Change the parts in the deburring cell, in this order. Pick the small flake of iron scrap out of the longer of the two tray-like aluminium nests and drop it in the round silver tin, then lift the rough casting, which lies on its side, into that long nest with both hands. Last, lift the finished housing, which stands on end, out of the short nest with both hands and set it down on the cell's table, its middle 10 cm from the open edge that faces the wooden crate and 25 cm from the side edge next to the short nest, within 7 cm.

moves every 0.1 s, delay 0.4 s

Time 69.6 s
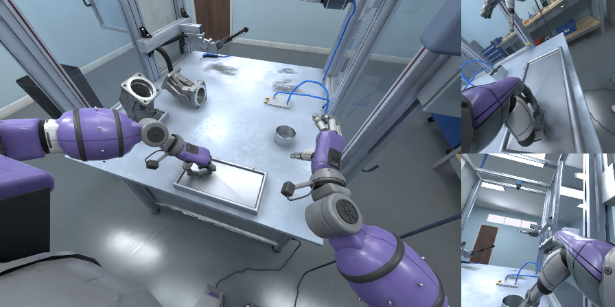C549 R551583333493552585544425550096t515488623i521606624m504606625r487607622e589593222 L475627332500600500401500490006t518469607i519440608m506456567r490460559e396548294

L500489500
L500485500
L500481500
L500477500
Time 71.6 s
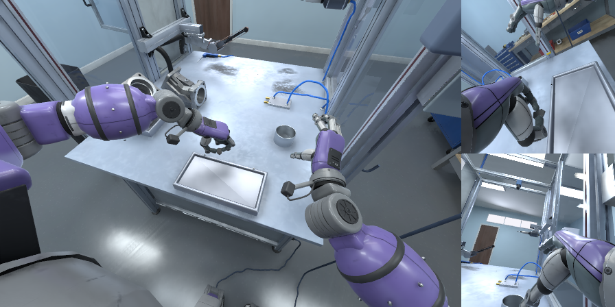C549 R551583333493552585544425550096t515488623i521606624m504606625r487607622e589593222 L494609345507600507402508484006t518469608i519441609m506455564r490458558e404549302

L555501528507495494500
L554503526507495494500
L554503526507495494500
L549506524506495494500
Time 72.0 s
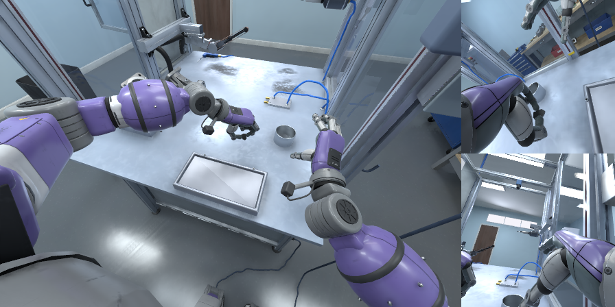C549 R551583333493552585544425550096t515488623i521606624m504606625r487607622e589593222 L515607359515598516404518478006t518469608i519441609m506455564r490458558e421554312

L545508521506496495500
L534511516505497496500
L522512511503497497500
L510512506
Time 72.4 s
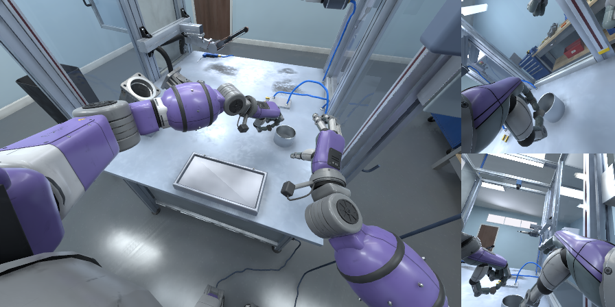C549 R551583333493552585544425550096t515488623i521606624m504606625r487607622e589593222 L538608371521594525408528473006t518469607i519441609m506455564r490458558e441559317

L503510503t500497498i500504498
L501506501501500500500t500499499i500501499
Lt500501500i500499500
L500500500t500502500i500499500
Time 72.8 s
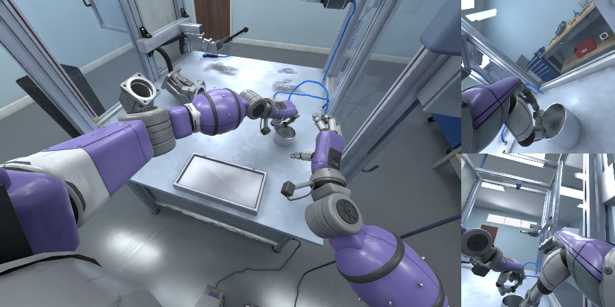C549 R551583333493552585544425550096t515488623i521606624m504606625r487607622e589593222 L553612378526591531411535470006t518469607i519441609m506455564r490458558e460563316

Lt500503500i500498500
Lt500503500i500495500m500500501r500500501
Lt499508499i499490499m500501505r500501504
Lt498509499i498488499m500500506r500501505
